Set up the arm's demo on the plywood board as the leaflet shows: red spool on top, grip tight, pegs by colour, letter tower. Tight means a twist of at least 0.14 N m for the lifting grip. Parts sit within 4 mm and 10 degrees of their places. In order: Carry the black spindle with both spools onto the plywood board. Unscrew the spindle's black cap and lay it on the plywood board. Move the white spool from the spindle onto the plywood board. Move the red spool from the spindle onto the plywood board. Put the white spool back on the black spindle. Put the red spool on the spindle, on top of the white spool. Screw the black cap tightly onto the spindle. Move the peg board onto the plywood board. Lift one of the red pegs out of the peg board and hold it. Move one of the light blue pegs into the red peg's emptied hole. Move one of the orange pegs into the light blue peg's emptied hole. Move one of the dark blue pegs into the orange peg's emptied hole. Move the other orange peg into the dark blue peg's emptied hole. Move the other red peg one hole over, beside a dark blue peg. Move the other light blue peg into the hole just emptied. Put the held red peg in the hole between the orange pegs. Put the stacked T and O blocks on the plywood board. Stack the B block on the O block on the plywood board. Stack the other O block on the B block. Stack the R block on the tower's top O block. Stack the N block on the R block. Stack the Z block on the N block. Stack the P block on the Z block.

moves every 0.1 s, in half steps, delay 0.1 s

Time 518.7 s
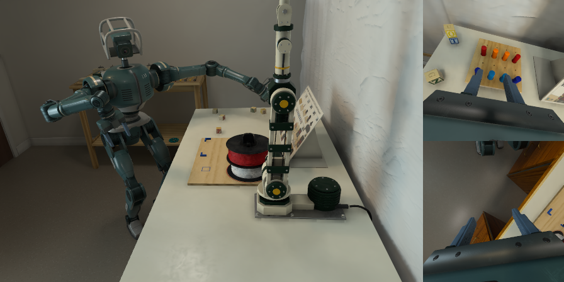C526 R382657582519597517573474564080e304623599 L591678722576564490487500401037e488624767

hold
hold
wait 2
L504520499
L512540497500498500500
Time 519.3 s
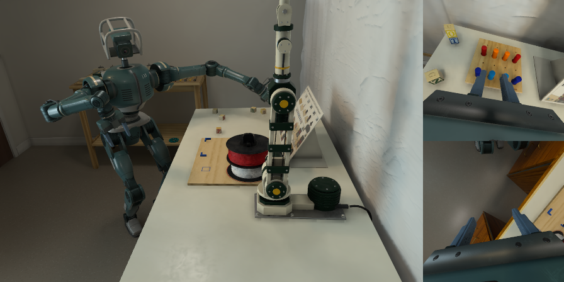C526 R381657582519597517573474564080e304623599 L592681722576565490487500401032e488625766

L516548496
L518546496
L520538498
L522530497
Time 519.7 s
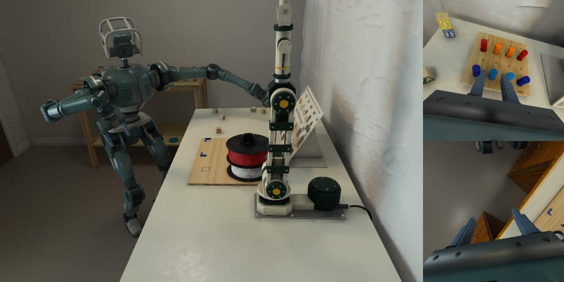C526 R382657582519597517573474564080e304623599 L595689721576564491488500401032e490629758

L520524498
L518522498
L512512497
L504504499
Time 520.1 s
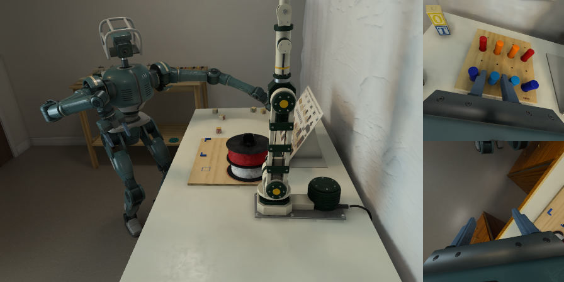C526 R382657582519597517573474564080e304623599 L599694721576564491488500401032e491634751

hold
hold
L500500500500500498468
hold
hold
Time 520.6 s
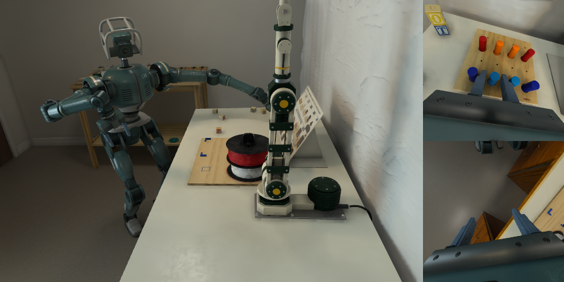C526 R382657582519597517573474564080e304623599 L599694721576564491488500401026e490634751

hold
hold
hold
L498500498
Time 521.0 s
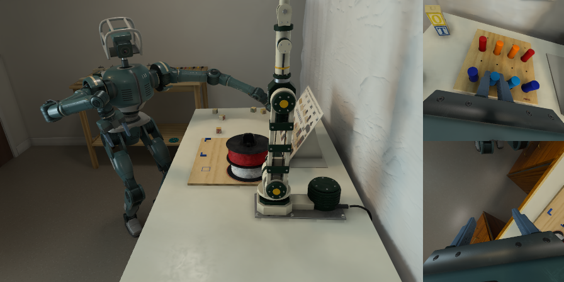C526 R382657582519597517573474564080e304623599 L599694721576564491488500401016e490634751

L486500491500498502500
L471498480500496502500
L454498469500496500500
L443498466500494500500
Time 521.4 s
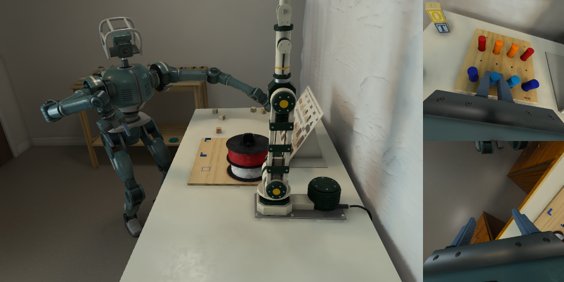C526 R382657582519597517573474564080e304623599 L595694718576564492490500401016e490630755

L439500465498494500500
L439500467498494500500e495484524
L439500467500494500500e497486515
L437500467500494500500e498490511
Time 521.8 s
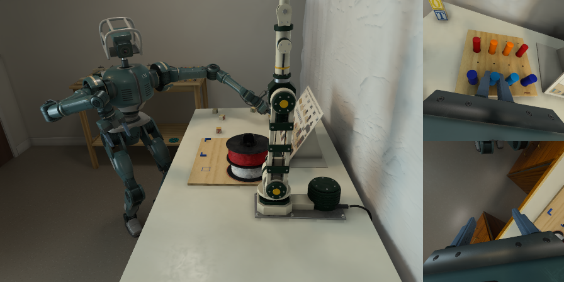C526 R382657582519597517573474564080e304623599 L581693710577564496494500400016e490627761

L438500469500492502500
L436500471500492502500
L436500470500494500500
L436502471500494500500
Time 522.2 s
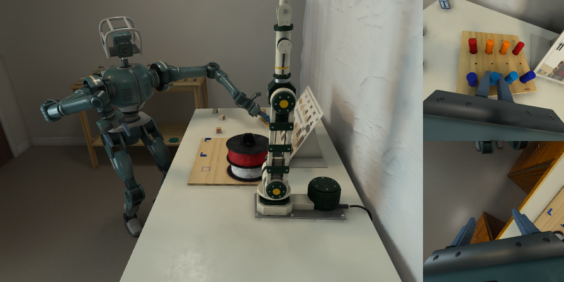C526 R382657582519597517573474564080e304623599 L565693703577564500500500400016e489626762

L435502474498492502500
L433502476498492502500
L432502479500494500500e504494489
L432502479502494500500
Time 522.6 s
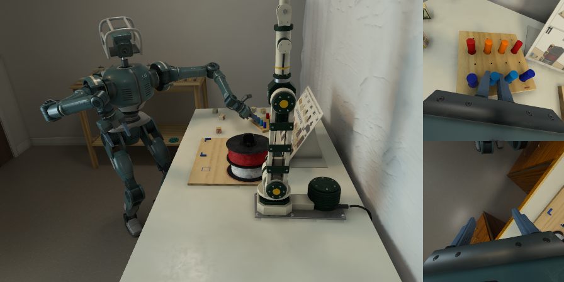C526 R382657582519597517573474564080e304623599 L550693698577564504506500400016e490626761

L432500481500492500500
L432500483500492502500
L431502485500492502500
L431502487500492500500
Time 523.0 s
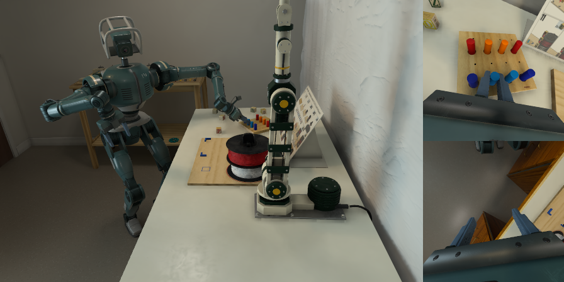C526 R382657582519597517573474564080e304622599 L535693694576564509512500401016e490626757

L430502489500492500500e504498474
L430500491500492500500e504496472
L433500493500492500500
L438500496500492502500
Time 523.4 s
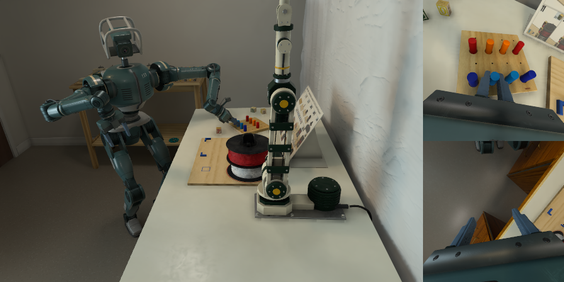C526 R382657582519597517573474564080e304623599 L522693692576564512517500401016e491626751

R500500500 L448502497500494502500
L463502498500496500500
L479500499
L494500499
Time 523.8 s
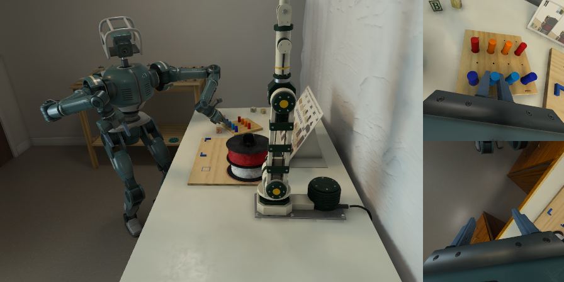C526 R382657582519597517573474564080e304623599 L511694691575564516520500402016e491627748

hold
hold
R500500500500500500475 L500500500500500500516
hold
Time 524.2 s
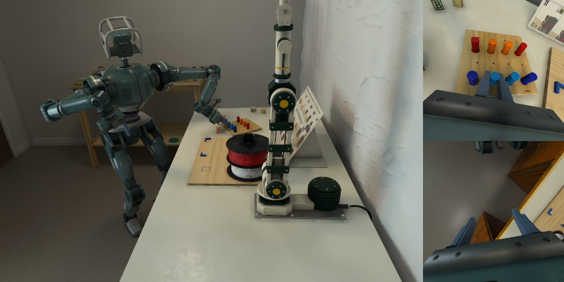C526 R382657582519597517573474564079e304623599 L511694691575564516521500402018e491627748

hold
hold
hold
hold
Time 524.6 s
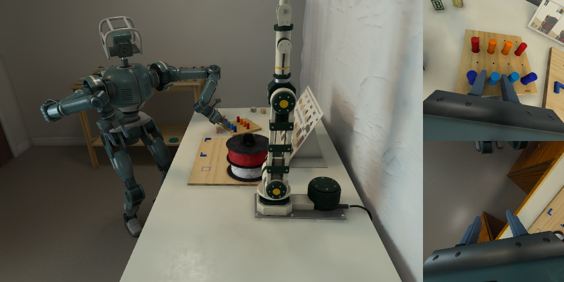C526 R382657582519597517573474564055e304623599 L511694691575564516521500402032e491627748

R504502499 L502496500
R520508498 L500480500
R540516497500502500500 L500462500
R567528495 L500452500
R589536494500502500500 L496452493500502502500
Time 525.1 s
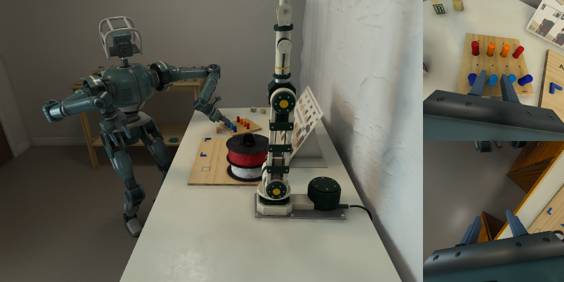C526 R390661581519597517573474563055e311624597 L511686691575564516521500402032e491625750

R605540493500504500500 L484464465500512510500e500476490
R608542490 L469482435499522521500
R601542491 L457492409498532527500
R591536494498504498500 L449498393497540531500
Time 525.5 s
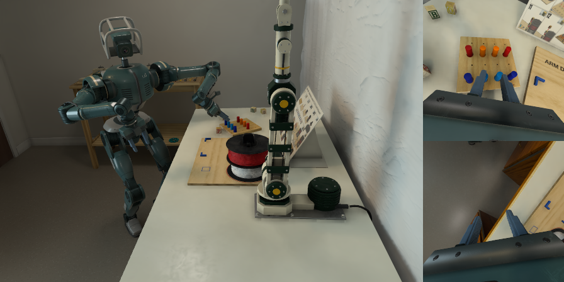C526 R413670579519597517575474561055e333627597 L505681678567574504505501400032e491621745

R567526495 L443500386495544534500
R540516495 L441500386496542536500e493488444
R520506498 L441500384498542535500
R506502499 L441498384496544536500
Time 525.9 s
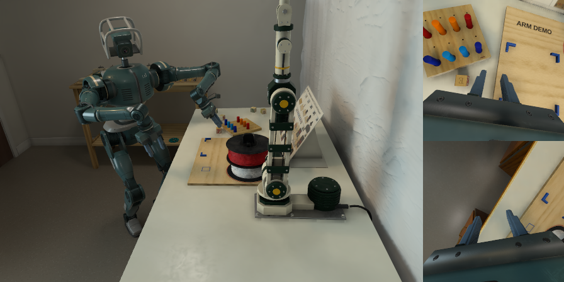C526 R423674579520597516576474560055e344628599 L494681656547587486478496403032e490619732

L439498387496544536500
L438496389496542536500
R500500500 L438496389496542536500
L440496391495542534500
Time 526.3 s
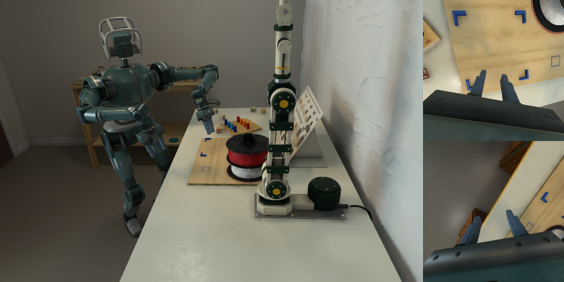C526 R423674578520597516575474560055e344628598 L481680631515595474450484415032e486622717

L441496394495542534500
L444496400497540533500
L451496413496534528500
L459496427497528523500
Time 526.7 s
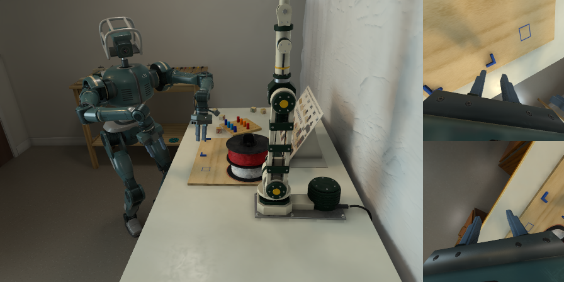C526 R423674578520597516576474560055e344628598 L468679608481594472433467433032e474628696

L472498449498520517500
L483500469498512511500
L493500485
hold
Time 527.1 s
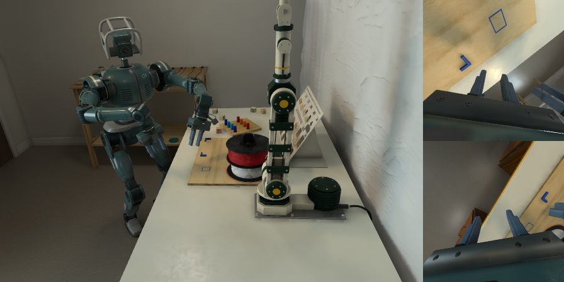C526 R423674578520597516575474560055e344628598 L462679598467591474429458443032e462629685

hold
hold
B501499503
B502496509
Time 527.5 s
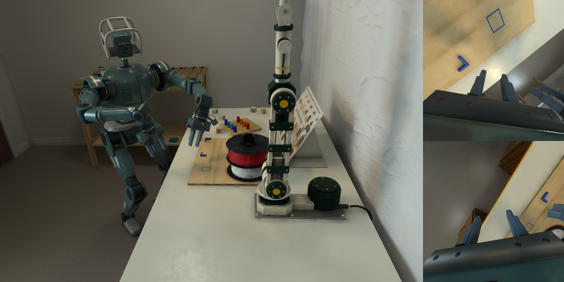C526 R424674579520597516575474561055e344628598 L463679598467591474430458443032e463629685

B503493517
B504490525
B505488533
B507485540
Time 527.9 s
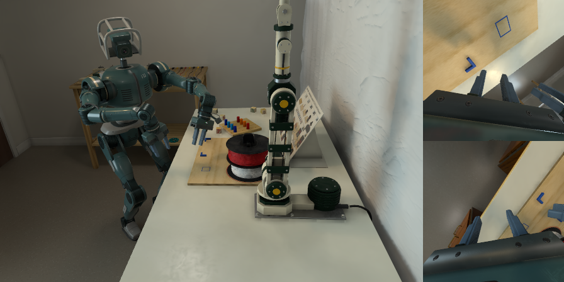C526 R434674580519597518570474567055e351628593 L471679603470591471435458437032e463629689

L500500500 B508483546
B510481552
B511478558
B511476563
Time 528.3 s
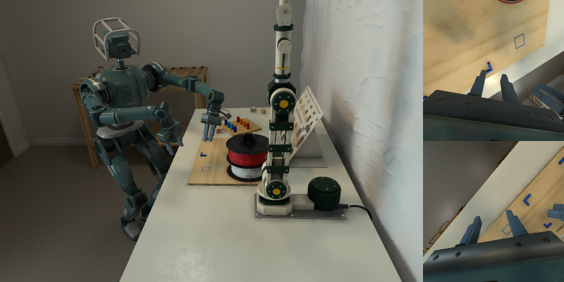C526 R450674584516597520559474576055e368628585 L483679612474591467445458428032e463629697

B512475568
B513474572
B514472575
B515471578
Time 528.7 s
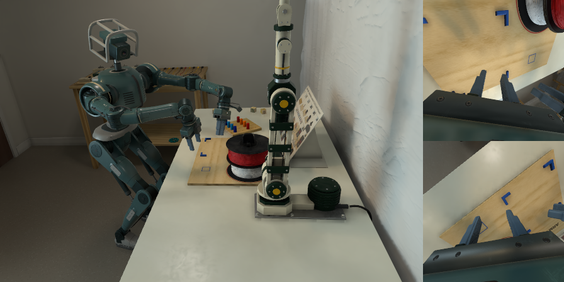C526 R472674595511597523541474588055e392628577 L499679629482591462462458418032e460629708

B515471580
B515471580
B516470581
B516469582
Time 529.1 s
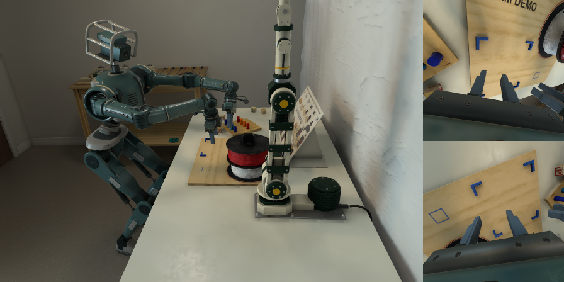C526 R494674612505597525518474595055e421628576 L511679652492591459483458411032e455629719

B515470581
B515471579
B514472576
B513474571
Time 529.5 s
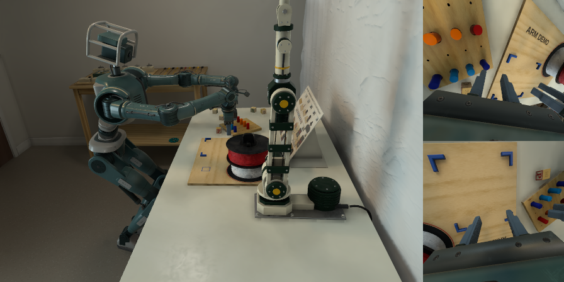C526 R511674634499597526495474596055e448628581 L518679677502591458506458409032e447629728

B512475567
B512477563
B511479558
B510480553
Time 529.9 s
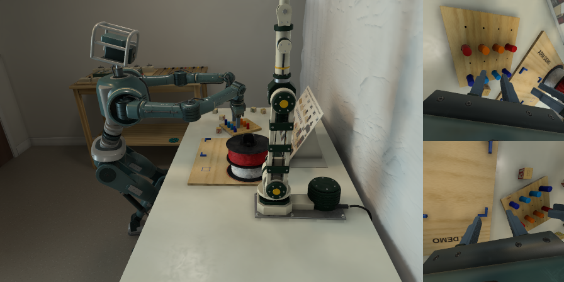C526 R520674654494597525476474594055e470628590 L519679698511591459523458412032e439629734

B508483546
B506485540
B505488532
B504491524
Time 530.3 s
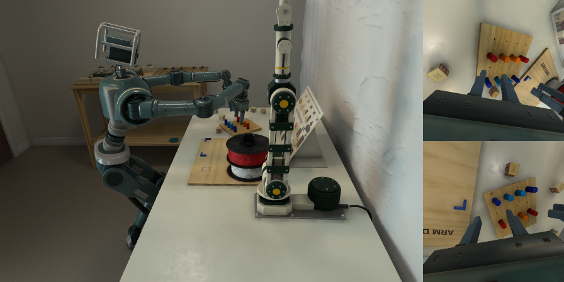C526 R524674669490597524463474589055e482628598 L516679712516591461535458416032e433629737

B503494517
B502496509
hold
hold
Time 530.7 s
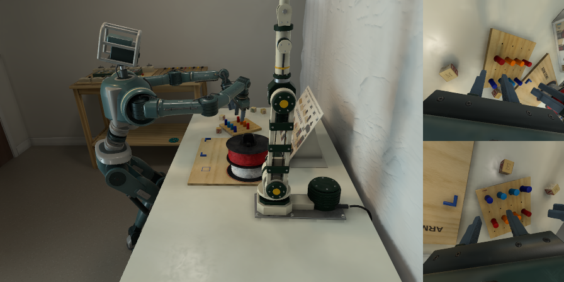C526 R525674672490597524461474589055e485628600 L516679715517591462537458417032e432629737

hold
hold
hold
R520508506 L500500492500500500503
R539516510 L501500485
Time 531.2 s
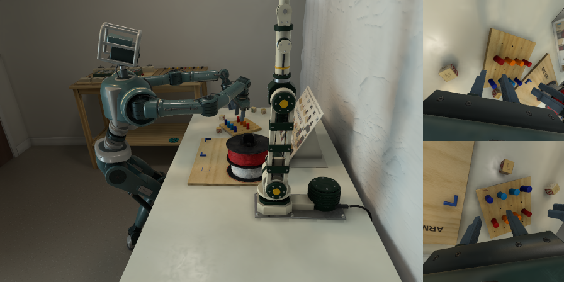C526 R527674672490597524461474589055e485628602 L516679714517591462537458417035e432629737

R541518511 L502502491500502500500
R537516510500500500500
R522508507
R509502502
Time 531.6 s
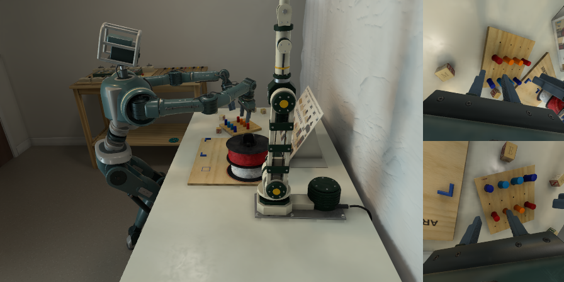C526 R534678674489597524461474589055e484629611 L516679713517591461536458417035e432629736

hold
hold
R498518502 L500518498
R498538502 L499538496
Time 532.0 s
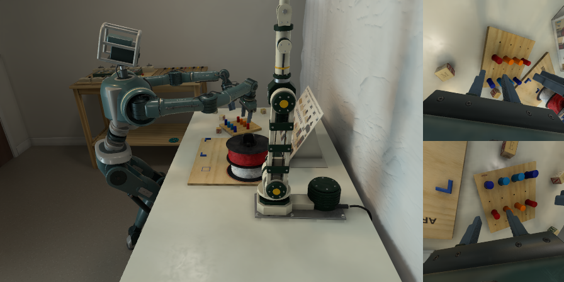C526 R534679674490597524461474589055e484629611 L516680712517591461536458417035e432629736

R498550502 L501550496
R499550504 L501550496
R497546505 L499548496
R497542505 L501544496500500498500
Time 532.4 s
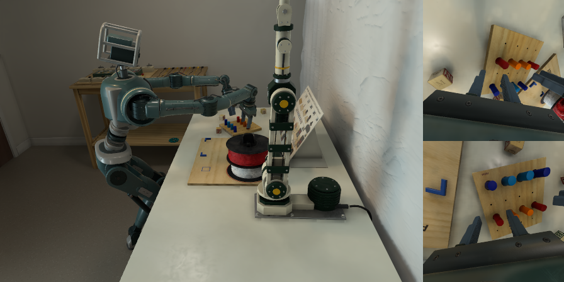C526 R534689675490597523461474589055e483634612 L516690711516591461536458417035e432635735

R499532504 L501534496
R497526505 L501526494
R494512510 L504514489
R493504516 L506504482
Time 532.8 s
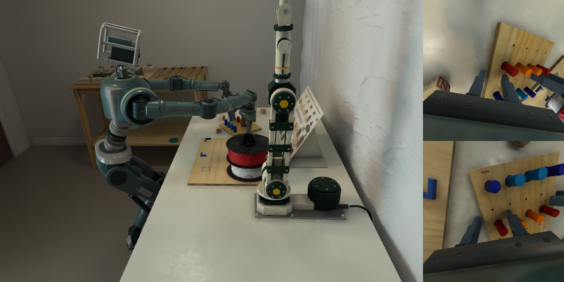C526 R533695676490597523461474589055e483637614 L516697710517591461536458417035e433638733

R494500518 L508498482
R490500521 L508498480
R490500521 L507498478
hold
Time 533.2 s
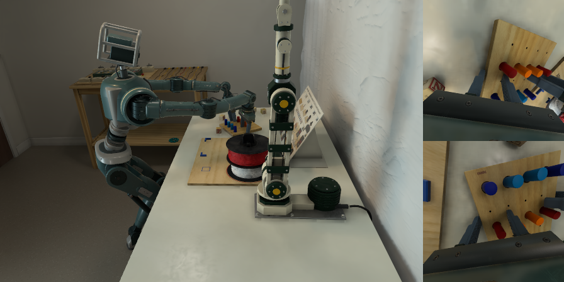C526 R533696677491597522462477590057e483637615 L517697709517591463537460416037e434637730

hold
R488486521507498503500 L505486478
R488472521 L505472478
R488454519 L503454479
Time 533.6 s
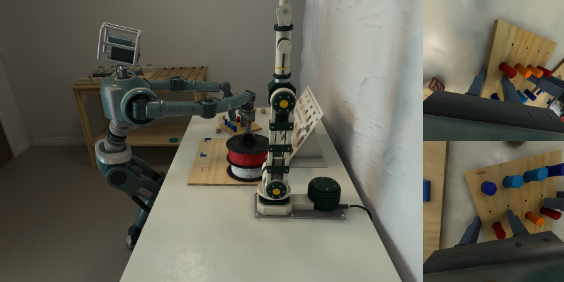C526 R533694677491597521462477590057e483636615 L517696709516592464537460416037e434636730

R488444519 L503444479
R490440519 L505438478
R489438517 L502438475
R479446507 L492444467
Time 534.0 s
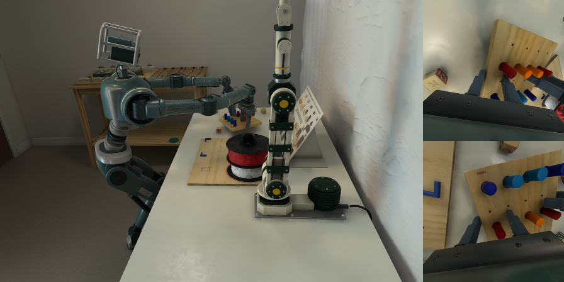C526 R533684677491597521462477590057e484630614 L518685709516592464537460416037e433631733

R468454495 L482454455
R454472480 L470472439
R446486469 L460488431
R443494466 L454494426
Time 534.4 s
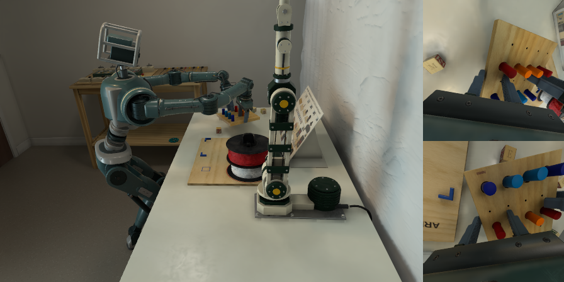C526 R527677671491597521462477590057e485629599 L512678703516592464537461416037e429629742

R445494467 L457494428
R451496474 L465494436
R462496486 L474494449
R474494502 L488494464
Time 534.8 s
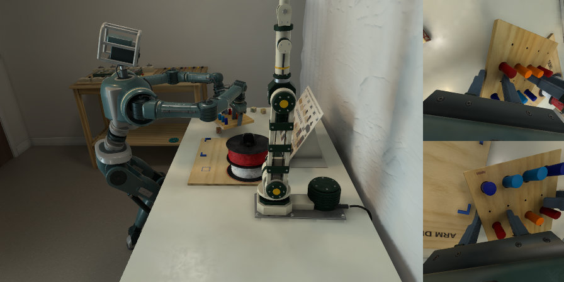C526 R518677660491597521462477590057e483630586 L502678692516592464537461416037e427629746

R485494514
hold
hold
hold
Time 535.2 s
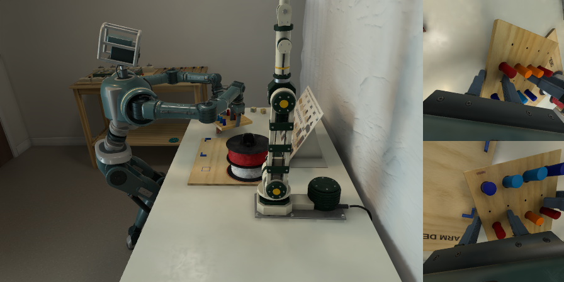C526 R517677660491597521462477590057e483630585 L502678691516592464537461416038e427629747

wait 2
B500501498
B500501497
B500501496
B500501496
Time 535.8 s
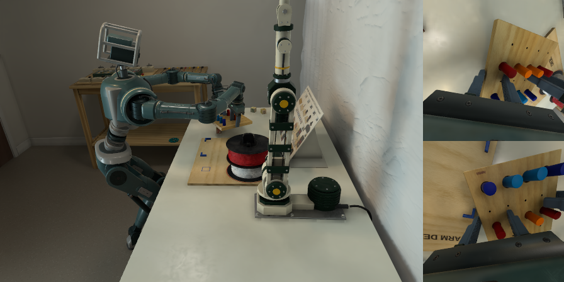C526 R517677659491597521463477590057e483630585 L502678690516592464536461416038e427629746

B499502494
B499503493
B500503493
B500503492
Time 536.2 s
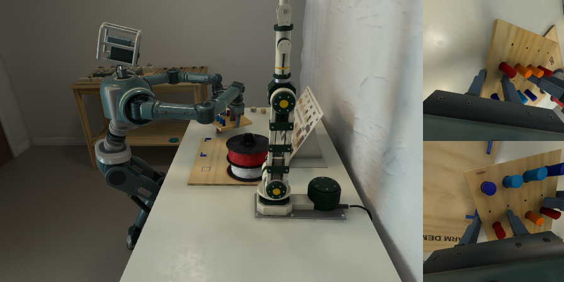C526 R517677657491597521465477591057e481630583 L502678689515592464535461415038e429629746

B499503490
L501492479 B499503489
B500504489
B500504489
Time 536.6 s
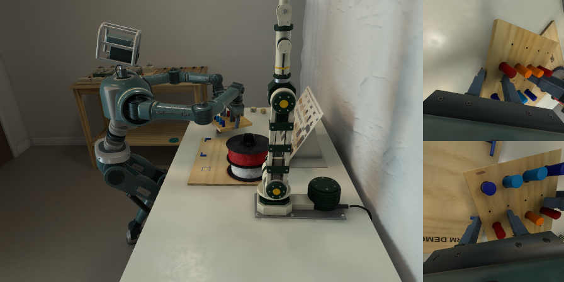C526 R516677654492597522467477592057e478630581 L503678686514592463532461414038e431629746

B499504487
B499504486
B499505486
B499505486
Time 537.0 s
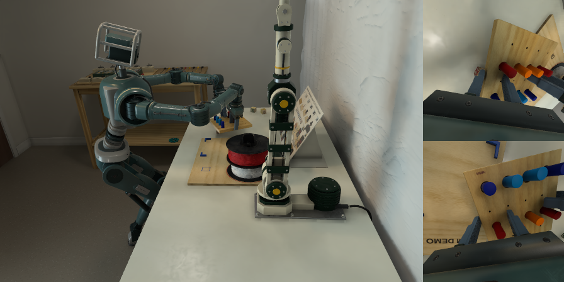C526 R515677649493597522471477593057e474630578 L503678682512592463528461413038e434629745

B499505485
B499505484
B499506484
B500506484
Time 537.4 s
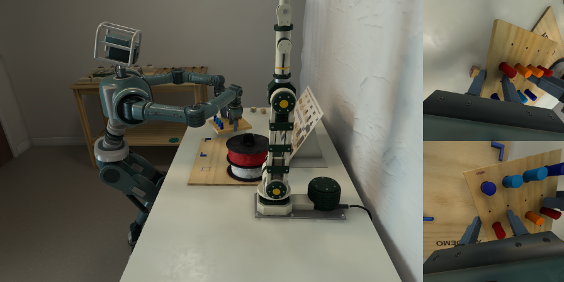C526 R513677644494597522476477594057e469630576 L503678678510592462524461411038e437629744

B500506483
B499506482
B499506482
B499506483
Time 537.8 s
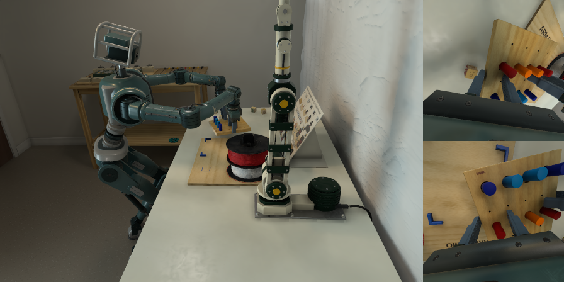C526 R512677639495597523481477595057e464630573 L503678673508592461519461410038e441629743

B499505483
B499505482
B499506482
B499506482
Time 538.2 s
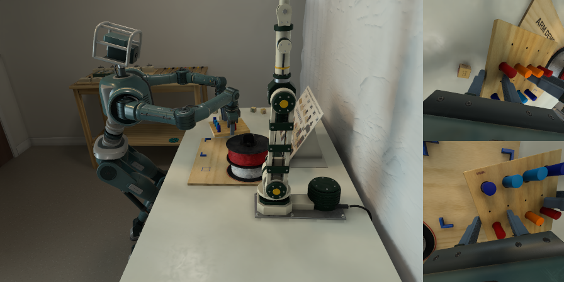C526 R510677633497597523487477596057e458630570 L503678668506592461514461409038e445629741

B499506483
B499506483
L498494480 B499506483
B499506484
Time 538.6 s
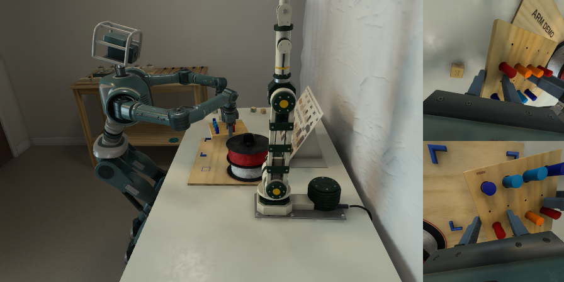C526 R508677629498597523491477597057e452630568 L502678663504592461510461409038e448629739

B499505484
B499505484
B500505485
B500505486
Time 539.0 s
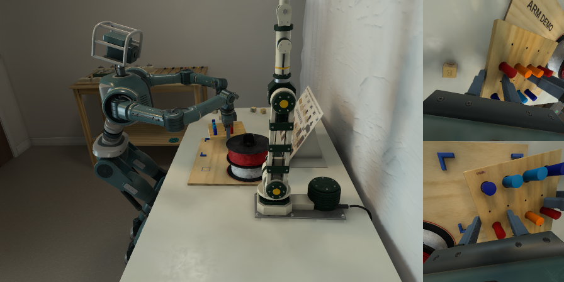C526 R505677624499597523497477597057e447630566 L502678659502592461505461408038e451629737

B499505486
B499504487
B499504488
B499504488
